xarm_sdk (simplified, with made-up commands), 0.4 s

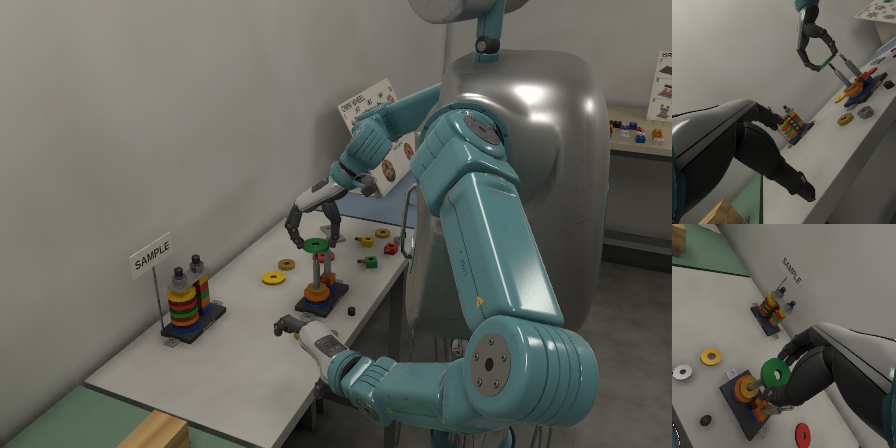R 351 -17 157, 0 -1 -100, 96 29 0, 48, tips 15 14 125, 21 76 126, 4 77 126. L 274 250 82, 55 -33 -77, -66 40 -64, 96, tips 15 12 123, 21 -106 124, 4 -106 125. Base. Camera -36 970 710, 30 -85 -44, -94 -33 0
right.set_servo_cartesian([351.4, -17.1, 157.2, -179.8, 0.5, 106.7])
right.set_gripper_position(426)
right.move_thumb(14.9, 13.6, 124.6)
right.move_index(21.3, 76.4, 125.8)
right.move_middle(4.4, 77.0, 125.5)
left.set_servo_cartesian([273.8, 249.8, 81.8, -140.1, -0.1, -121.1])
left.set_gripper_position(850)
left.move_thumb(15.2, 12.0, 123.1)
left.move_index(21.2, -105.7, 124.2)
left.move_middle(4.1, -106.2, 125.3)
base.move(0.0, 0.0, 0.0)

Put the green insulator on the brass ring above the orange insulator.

right.set_servo_cartesian([350.7, -16.6, 147.3, -179.8, 0.5, 106.7])
right.set_gripper_position(296)
right.move_thumb(15.0, 18.2, 124.4)
right.move_index(21.2, 73.4, 125.6)
right.move_middle(4.5, 75.4, 125.3)
base.move(-0.1, 0.1, 0.0)
